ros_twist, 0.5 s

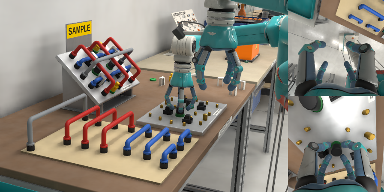R 437 -184 43, 0 1 -100, 1 100 1, 38, tips 0 -26 123, 26 0 123, 0 26 123, -26 0 123. L 398 299 255, 0 -1 -100, 71 -71 0, 70, tips 0 42 123, 41 0 123, 0 -41 123, -41 0 123. Base. Camera 543 1217 477, 1 -96 -27, -100 -2 3

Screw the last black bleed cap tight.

right_twist: {linear: {x: 0.000, y: -0.002, z: -0.001}, angular: {x: -0.01, y: -0.02, z: 1.92}}
right_gripper: {position: 0.038}
right_thumb: {thumb_x: 0.000, thumb_y: 0.000, thumb_z: 0.000}
right_index: {index_x: 0.000, index_y: 0.000, index_z: 0.000}
right_middle: {middle_x: 0.000, middle_y: 0.000, middle_z: 0.000}
right_ring: {ring_x: 0.000, ring_y: 0.000, ring_z: 0.000}
left_twist: {linear: {x: 0.000, y: 0.000, z: 0.000}, angular: {x: 0.00, y: 0.00, z: 0.00}}
left_gripper: {position: 0.070}
left_thumb: {thumb_x: 0.000, thumb_y: 0.000, thumb_z: 0.000}
left_index: {index_x: 0.000, index_y: 0.000, index_z: 0.000}
left_middle: {middle_x: 0.000, middle_y: 0.000, middle_z: 0.000}
left_ring: {ring_x: 0.000, ring_y: 0.000, ring_z: 0.000}
cmd_vel: {linear: {x: 0.000, y: 0.000}, angular: {z: 0.000}}
